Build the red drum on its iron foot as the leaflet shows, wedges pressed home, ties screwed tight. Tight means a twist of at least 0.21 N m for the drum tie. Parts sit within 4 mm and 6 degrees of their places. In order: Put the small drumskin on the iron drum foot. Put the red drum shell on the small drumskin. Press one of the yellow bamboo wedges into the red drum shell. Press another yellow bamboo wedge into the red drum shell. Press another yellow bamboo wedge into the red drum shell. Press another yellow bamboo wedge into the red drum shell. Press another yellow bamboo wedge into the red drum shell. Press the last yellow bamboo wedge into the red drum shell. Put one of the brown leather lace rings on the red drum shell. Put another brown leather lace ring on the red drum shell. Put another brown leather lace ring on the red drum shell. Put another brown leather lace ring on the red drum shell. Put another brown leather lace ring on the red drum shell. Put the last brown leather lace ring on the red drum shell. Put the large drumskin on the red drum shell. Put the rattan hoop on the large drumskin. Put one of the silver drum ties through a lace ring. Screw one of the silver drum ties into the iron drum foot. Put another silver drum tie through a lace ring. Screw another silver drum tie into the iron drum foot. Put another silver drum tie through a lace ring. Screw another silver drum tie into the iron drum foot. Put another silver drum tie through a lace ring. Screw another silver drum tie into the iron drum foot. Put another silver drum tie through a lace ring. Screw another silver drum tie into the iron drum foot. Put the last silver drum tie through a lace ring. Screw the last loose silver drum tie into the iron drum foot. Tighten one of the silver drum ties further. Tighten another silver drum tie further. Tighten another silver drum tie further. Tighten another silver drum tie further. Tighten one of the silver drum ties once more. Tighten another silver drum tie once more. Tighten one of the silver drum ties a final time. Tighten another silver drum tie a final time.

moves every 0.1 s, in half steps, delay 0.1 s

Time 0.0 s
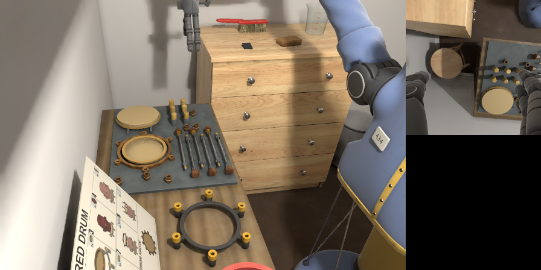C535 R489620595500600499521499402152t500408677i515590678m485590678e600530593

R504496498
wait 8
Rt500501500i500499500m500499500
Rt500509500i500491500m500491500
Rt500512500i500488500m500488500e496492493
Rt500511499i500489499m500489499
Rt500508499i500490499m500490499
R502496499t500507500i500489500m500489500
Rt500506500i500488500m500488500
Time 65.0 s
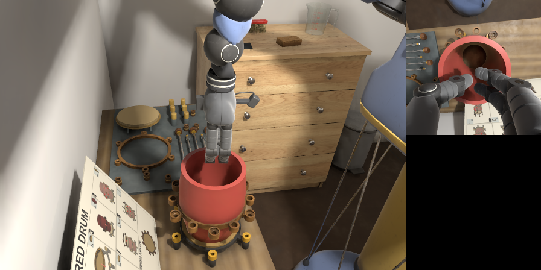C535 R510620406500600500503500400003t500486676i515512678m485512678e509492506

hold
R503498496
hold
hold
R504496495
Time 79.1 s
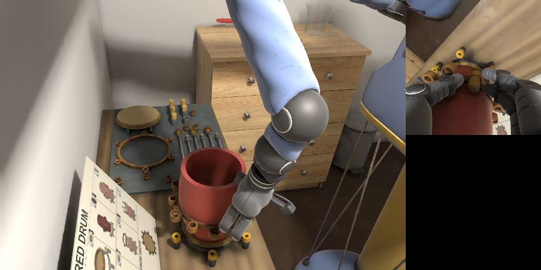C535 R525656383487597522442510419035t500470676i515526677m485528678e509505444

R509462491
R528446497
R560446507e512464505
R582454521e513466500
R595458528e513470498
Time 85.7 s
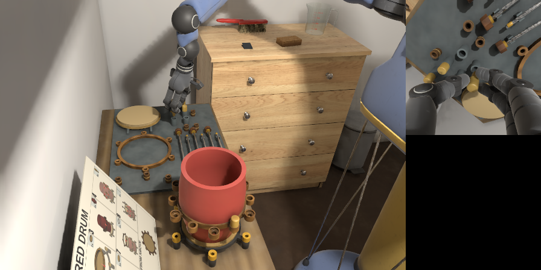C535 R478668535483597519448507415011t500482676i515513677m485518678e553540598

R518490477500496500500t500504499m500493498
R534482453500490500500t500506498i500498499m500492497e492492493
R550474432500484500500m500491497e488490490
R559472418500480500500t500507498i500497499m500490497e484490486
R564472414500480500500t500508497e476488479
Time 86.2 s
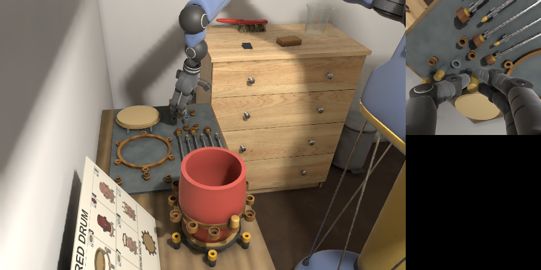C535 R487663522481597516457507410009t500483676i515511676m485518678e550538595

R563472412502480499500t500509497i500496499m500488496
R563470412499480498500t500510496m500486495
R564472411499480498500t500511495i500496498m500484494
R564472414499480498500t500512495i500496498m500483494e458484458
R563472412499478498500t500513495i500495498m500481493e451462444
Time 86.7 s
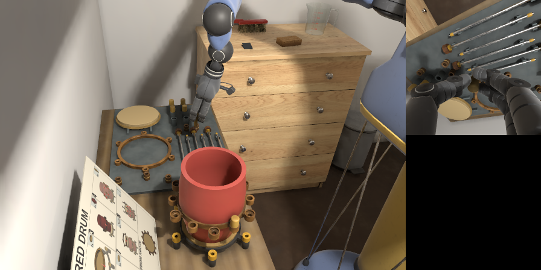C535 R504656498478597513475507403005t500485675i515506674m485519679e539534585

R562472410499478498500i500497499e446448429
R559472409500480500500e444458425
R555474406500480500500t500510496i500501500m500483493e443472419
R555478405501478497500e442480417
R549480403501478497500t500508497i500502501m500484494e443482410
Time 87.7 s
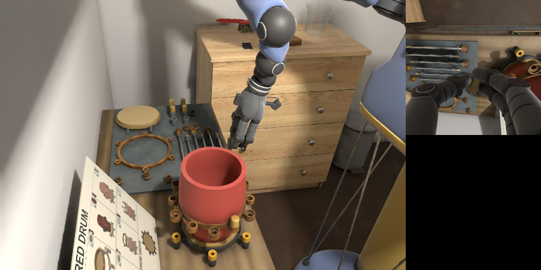C535 R529646447475597504514507401007t500484676i515508676m485519679e507517529

R537486398499478498500i500504501m500490496e474490396
R537486398499480498500m500492497
R537486400498480501500t500506498i500500501m500492497e485490395
R535488401498480501500t500508498i500498500m500491497e497456389
R527494408500480500500e512424388
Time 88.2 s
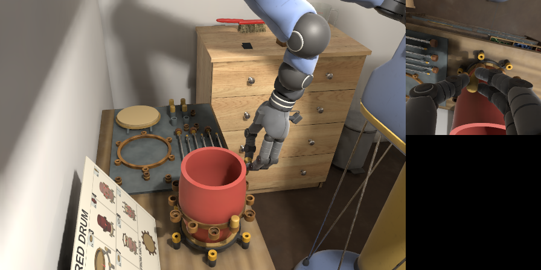C535 R538643419475597499532507406009t500482676i515511677m485517678e502510495

R518500417499482498500t500508497i500497499m500489496e517442410
R499510446499490498500t500508497i500498499m500488496
R482520482t500510496i500497498m500486495
R482518500t500508497i500499499m500487495
R495506503t500504499i500502501m500490497
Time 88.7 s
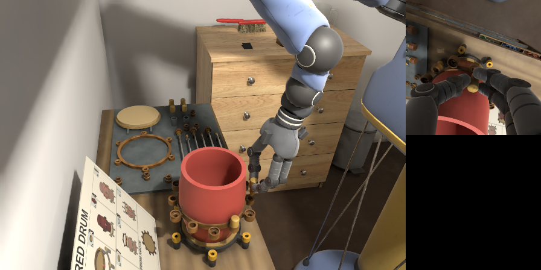C535 R537646408476597497540507409007t500484676i515508675m485518679e503505482

hold
hold
hold
Rm500491497
Rt500504499i500501501
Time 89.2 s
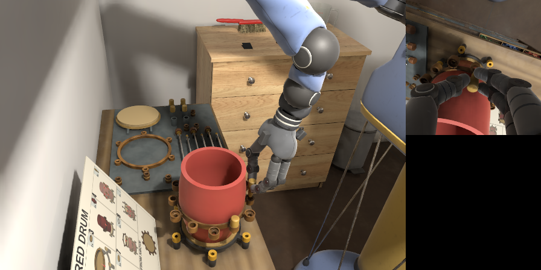C535 R537646408476597496540507409009t500483677i515510677m485518679e503506482

hold
R502498499i500501500
Ri500501500m500492497
Rt500504498
Rm500493497
R504502498503498501500
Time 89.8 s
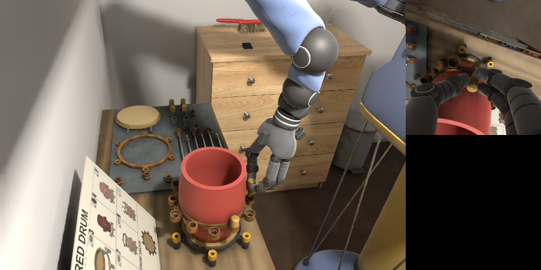C535 R537646408476597496540507409010t500482677i515511677m485517679e503506483

R504506495511498499500
R505514493513500498500t500505498m500492497
R504526494509500500500i500499499m500491497
R504534498504500500500
R503532501t500505498e494526492
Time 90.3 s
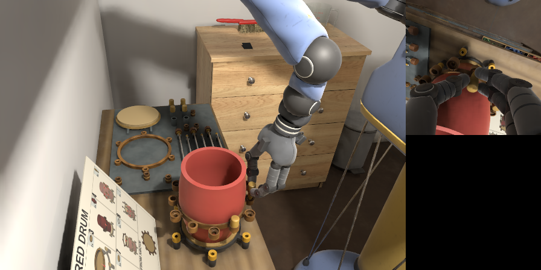C535 R538651407476597503541513410009t500482677i515511677m485518679e502509475

R503524501t500506498
R504516498
R504510498m500490497
Rt500507498i500499500
Rt500508497i500498499m500489496
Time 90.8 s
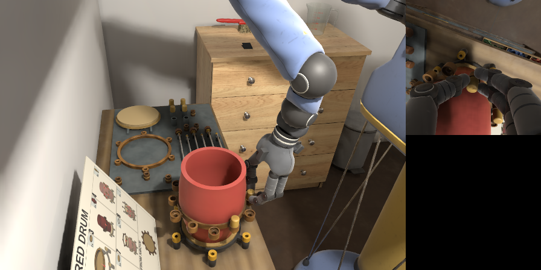C535 R538656407476597503541513410009t500482677i515510676m485517679e501512473

R502496499t500510497i500497499m500488496
R502494499t500511496i500497499
Rt500510497
Rt500505498i500502501m500491497
Rm500490496
Rt500504498i500504501m500491497
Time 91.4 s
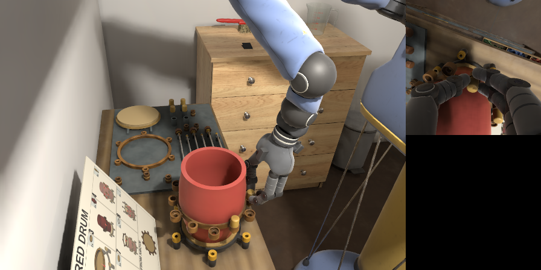C535 R538656407477597503541513410008t500483677i515508676m485518679e501512473

R504496498t500503499i500501500m500495498
R504494498t500501500i500498499m500499500
Rt500499500i500499499m500502500
Rt500498500i500501500m500503500
Rt500497499i500504500m500504499
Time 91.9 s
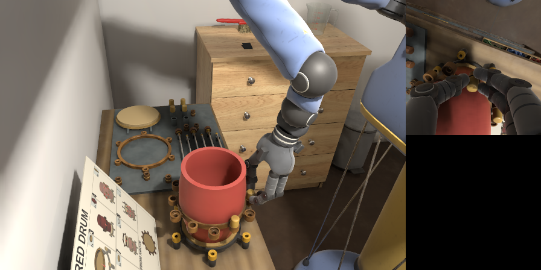C535 R538655407477597503541513410011t500481677i515509675m485519679e502512473

Rt500494500i500510501m500506500
Rt500490500i500516502m500509500
R502498499t500492500i500514502m500507500
Ri500510501m500504499
Ri500505501
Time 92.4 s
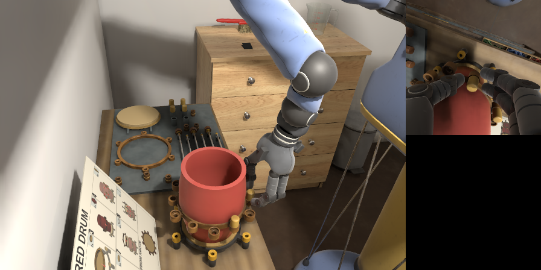C535 R538655407477597503541513410033t500471677i515525677m485528679e502512473

hold
hold
R506486499
R513464498
R527446509
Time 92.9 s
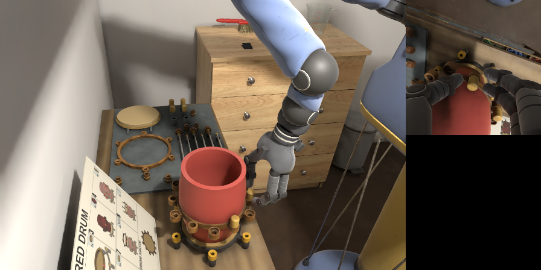C535 R539652407477597503541513410036t500470677i515528678m485529678e502509474

R545442526
R541454553501500497500e509460547
R511472582504502494500e501476603
R482486601504502491500e500496648
R467494607503502489500e508506669
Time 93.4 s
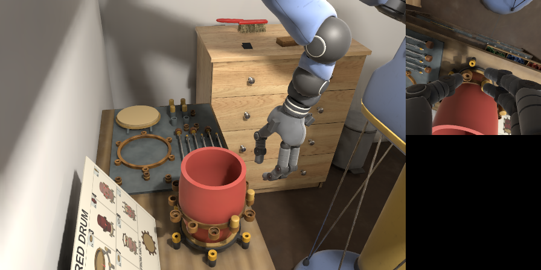C535 R543642424480598504541512410036t500470677i515528678m485529678e505501492

R463498604503502489500e519510668
R464498601504502491500e527514662
R462496598504500491500e536514659
R461496599504500491500e547512653
R460500601504502491500
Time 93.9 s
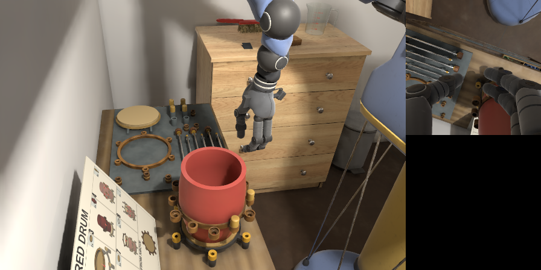C535 R533642452489599506542510410036t500470677i515528678m485529678e513503535

R457504601504502491500
R454506600504502491500e559524620
R455510597505502493500e557522608
R454512595505502493500e555528595
R453516596505500493500e555532589
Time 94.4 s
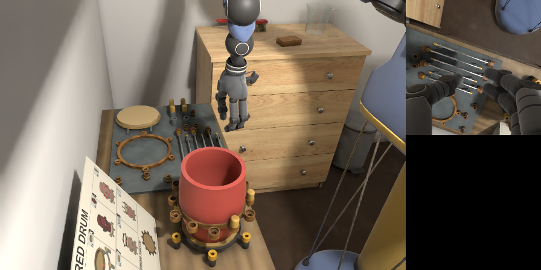C535 R521645480498600509541509409036t500470677i515528678m485529678e529509567

R450520595505500493500e551530577
R450522595505502493500e545528562
R451522593505502493500e540524551
R450522591505500493500e534524545
R451524593505500493500e528526537
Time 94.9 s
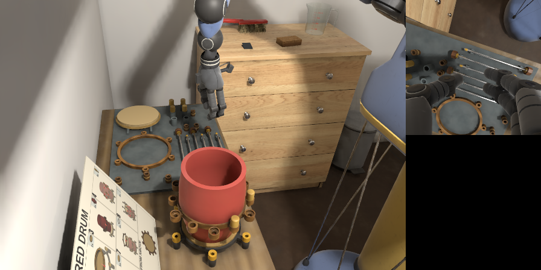C535 R507651506506599511541508409036t500470677i515528678m485529678e541516583

R451524593504500494500e524522530
R451524593504500494500e517520520
R451522593505500493500e513514516
R451522593505500493500e504516507
R449522594505500493500e500514504
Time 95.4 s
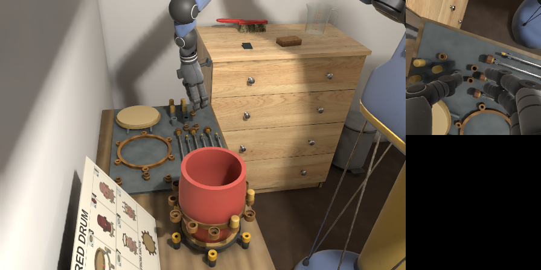C535 R494659533515598513542506409036t500470677i515528678m485529678e546521589

R452524590505502493500e491514496
R455528584504500495500e489528497
R465532563504500495500e487540497
R483538533e487540496
R497532508e487526493
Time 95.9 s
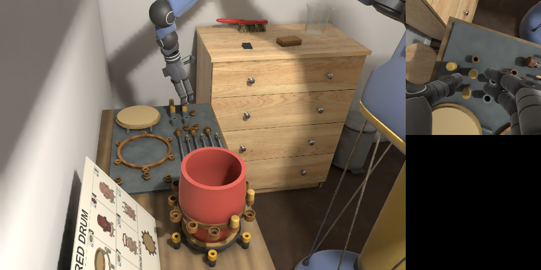C535 R483668552521597515542505409036t500470677i515528678m485529678e544528589

R503514496
hold
hold
R502496499
hold
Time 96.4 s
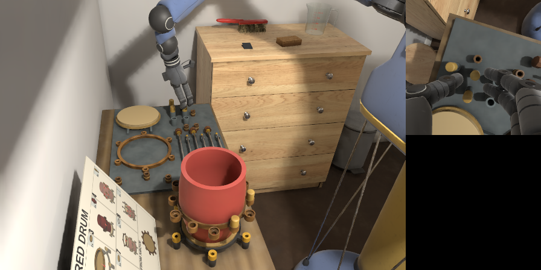C535 R484670552520597516542506409036t500470677i515528678m485529678e543529589

R502498499t500504500i500497500m500497500
R501510497t500512500i500488500m500489500
R501524497t500513500i500488500m500488500
R502530499498498501500t500508500i500489500m500488500e496528500
R502528499t500505500m500495500e501538506
R502516499t500501500i500499500m500500499e499530503
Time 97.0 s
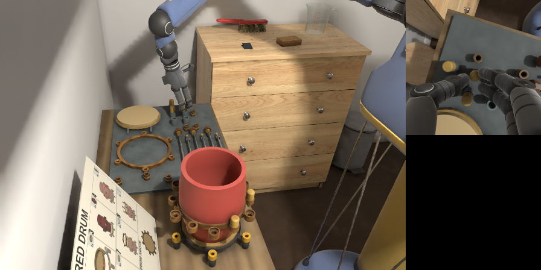C535 R483676552520597516542506410013t500482677i515518679m485516678e543534589

R502506499t500506498i500495498m500499499e497516499
Rt500508497i500493497m500497499
Rt500509497i500491497m500495499
Rt500507497
R502494499t500505498i500492497m500499500
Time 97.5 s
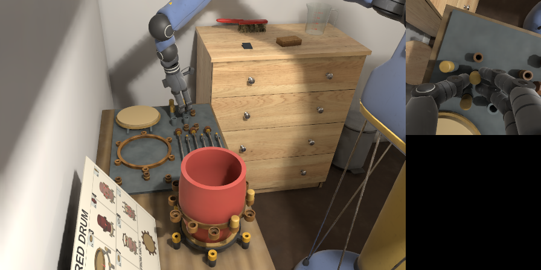C535 R483678552520597516542506410009t500484677i515518679m485513677e543535589

R502478499m500501500
R502458499t500504498
R504448498
R503450496
R501468497t500506498i500491497m500499500
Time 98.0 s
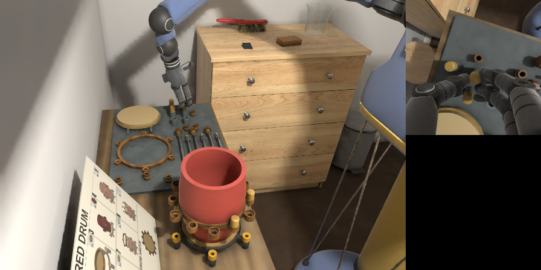C535 R483670552519597515542506410010t500483676i515518679m485513677e546532591

R502486499t500505498i500492497m500500501
R502496499m500501500
Rm500501500
hold
hold
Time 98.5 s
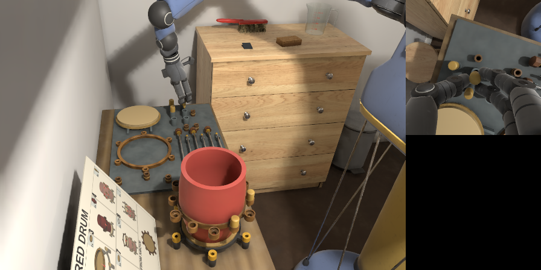C535 R483667552520597515542506410010t500483676i515518679m485513677e546532591

R504496498
R505494497
hold
hold
hold
R499490471i500491497m500499500
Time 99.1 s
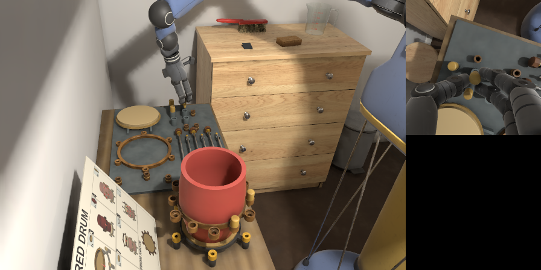C535 R483667552520597515542506410010t500483676i515518679m485513677e546532591

R495482442500498500500t500506498e469490471
R492472414m500498499e454484454
R489468400500496500500e451482449
R489466391500496500500e448484443
R490466393500496500500e449486441
